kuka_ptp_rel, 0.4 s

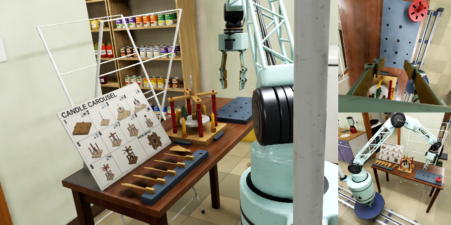R joints 72 42 84 5 60 28, 315 -790 163, 3 13 -99, -98 22 -1, 74. Torso joints 25. Base. Camera -14 801 579, 37 -87 -31, -93 -36 -11

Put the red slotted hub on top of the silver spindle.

PTP_REL {A1 4.29, A2 3.53, A3 -7.59, A4 -2.31, A5 1.55, A6 -2.76}
GRIP(90.3)
